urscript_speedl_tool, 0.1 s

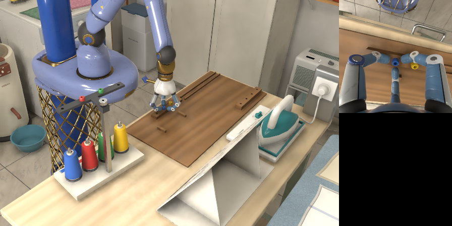R 10 895 1244, 0 100 0, 82 0 57, 28, tips 0 -22 132, 19 11 133, -19 11 132. Base. Camera 916, 2 59 80, 100 -4 0

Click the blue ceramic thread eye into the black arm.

speedl(in_tool([0.000, 0.000, 0.000, 0.00, 0.00, 0.00]), a=5)
rq_move(206)
set_thumb([0.000, 0.024, -0.002])
set_index([0.000, 0.000, 0.000])
set_middle([0.011, -0.006, -0.001])
set_base([0.000, 0.000, 0.00])
